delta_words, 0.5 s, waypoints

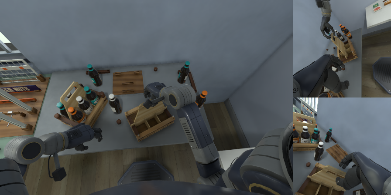R 16 590 325, -18 98 -1, -40 -6 91, 34, tips 15 22 124, 24 71 126, 6 71 125, -10 40 66, -21 39 59. L -223 601 131, 0 100 -1, -75 0 -66, 41, tips 15 -19 124, 24 -75 125, 6 -74 125, -10 -40 66, -21 -39 59. Base. Head -6 60. Camera 852, 0 87 50, 100 0 0

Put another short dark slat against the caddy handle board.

R right 15 up 37 away 10 ccw 3 tipright 1 open 1t500499500i500500500m500500500r500500500l500500500 L right 0 open 1t500500500i500499500m500500500r500500500l500500500 B500500500 E500500
